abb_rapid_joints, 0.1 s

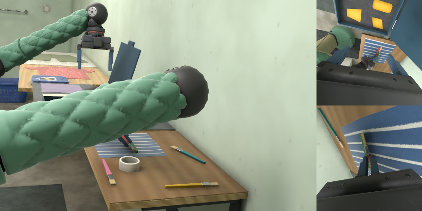R joints 104 -1 -102 104 -118 87 22, 668 306 22, 64 -3 -77, -76 4 -64, 8. L joints 93 78 -61 109 112 -114 -56, 597 536 252, -2 -21 -98, 100 -9 0, 110. Torso joints 480. Camera 215 -846 476, 43 87 -24, 90 -41 11
T_ROB_R: MoveAbsJ [104.4,-1.5,-102.4,104.1,-118.0,86.5,22.3], vmax, fine, tool0;
T_ROB_R: g_MoveTo 8.4;
T_ROB_L: MoveAbsJ [93.4,77.6,-61.3,108.8,112.3,-114.0,-55.9], vmax, fine, tool0;
T_ROB_L: g_MoveTo 110.0;
Set_torso [480.2];

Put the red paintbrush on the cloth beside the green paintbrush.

T_ROB_R: MoveAbsJ [104.5,-1.5,-102.3,103.9,-117.9,86.5,22.1], vmax, fine, tool0;
T_ROB_R: g_MoveTo 22.4;
